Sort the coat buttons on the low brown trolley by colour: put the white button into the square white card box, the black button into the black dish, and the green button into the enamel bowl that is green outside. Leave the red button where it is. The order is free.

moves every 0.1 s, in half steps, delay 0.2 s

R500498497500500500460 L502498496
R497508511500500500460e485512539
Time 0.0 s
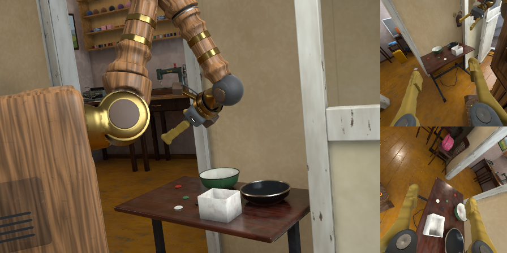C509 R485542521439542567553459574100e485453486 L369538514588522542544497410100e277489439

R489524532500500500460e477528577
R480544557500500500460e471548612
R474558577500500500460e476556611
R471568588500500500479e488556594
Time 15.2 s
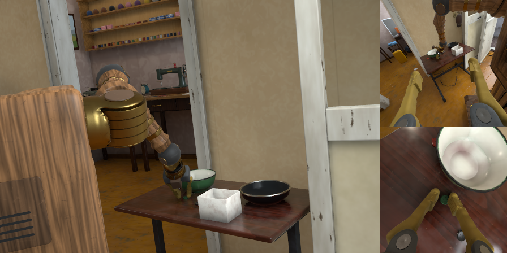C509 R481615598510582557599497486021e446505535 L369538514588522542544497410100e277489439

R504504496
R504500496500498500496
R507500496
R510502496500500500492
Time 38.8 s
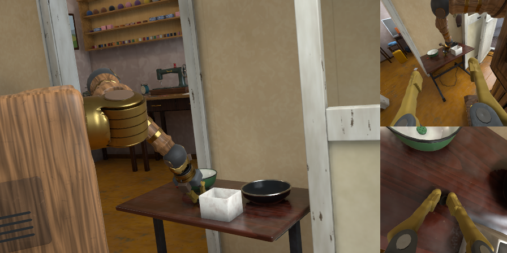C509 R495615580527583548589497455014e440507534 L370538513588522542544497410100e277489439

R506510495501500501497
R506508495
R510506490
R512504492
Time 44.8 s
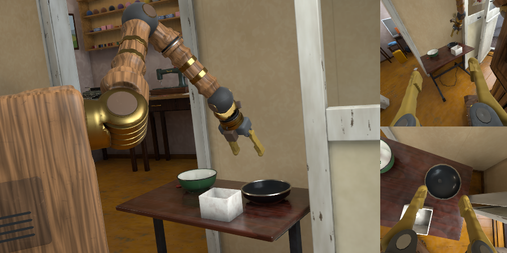C509 R536573557535582546580500440070e472469516 L370538514588522542544497410100e277489439

hold
hold
hold
hold
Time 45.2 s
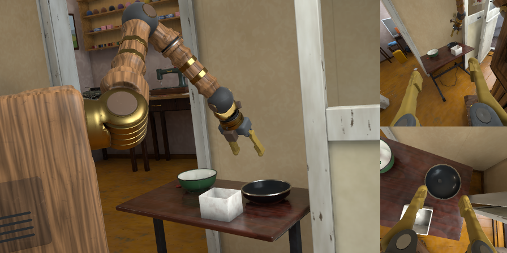C509 R536573557535582546580500440070e472469516 L370538514588522542544497410100e277489439

hold
hold
hold
hold
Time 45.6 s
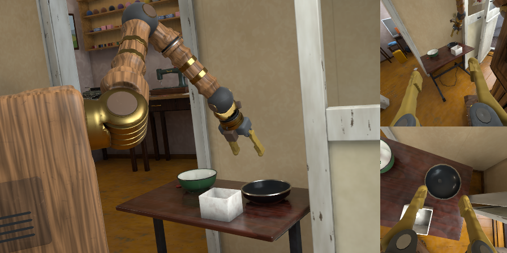C509 R536573557535582546580500440070e472469516 L370538514588522542544497410100e277489439

done
